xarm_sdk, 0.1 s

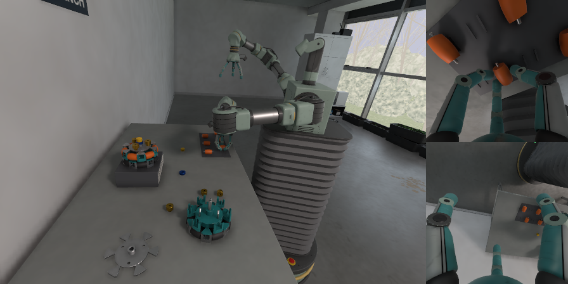R 450 -372 365, 0 0 -100, 0 100 0, 142, tips 0 -82 147, 71 41 147, -71 41 147. L 407 89 26, 0 0 -100, 31 -95 0, 25, tips 0 35 147, 13 -8 146, -10 -6 147. Base. Camera 286 1110 513, 16 -90 -41, -98 -20 7
right.set_servo_cartesian([450.0, -372.0, 364.7, -179.8, 0.1, 180.0])
right.set_gripper_position(850)
right.move_thumb(0.0, -81.8, 146.7)
right.move_index(70.7, 40.8, 146.7)
right.move_middle(-70.7, 40.8, 146.7)
left.set_servo_cartesian([406.9, 89.2, 25.8, -179.7, 0.1, 17.8])
left.set_gripper_position(149)
left.move_thumb(0.0, 34.7, 146.6)
left.move_index(13.2, -7.9, 146.4)
left.move_middle(-9.6, -5.8, 147.0)
base.move(0.0, 0.0, 0.0)

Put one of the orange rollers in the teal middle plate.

right.set_servo_cartesian([450.0, -372.1, 364.7, -179.8, 0.1, 180.0])
left.set_gripper_position(127)
left.move_thumb(0.0, 34.7, 146.5)
left.move_index(9.2, -5.9, 146.3)
left.move_middle(-9.3, -5.5, 146.7)
base.move(0.1, -0.2, 0.0)
